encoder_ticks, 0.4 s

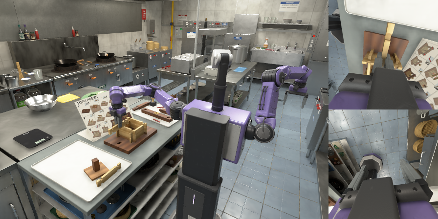R joints 153 -8 -29 77 49 -99 4, 528 -363 298, 0 0 -100, 0 -100 0, 94. L joints 104 59 -116 115 121 -124 47, -135 555 174, 0 0 -100, -1 100 0, 11. Torso joints 680. Base. Camera -963 -268 805, 78 46 -42, 52 -86 2
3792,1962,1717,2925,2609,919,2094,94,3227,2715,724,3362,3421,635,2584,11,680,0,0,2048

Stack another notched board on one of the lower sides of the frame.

3792,1963,1717,2923,2610,917,2096,94,3220,2542,771,3344,3395,660,2754,0,679,0,0,2048
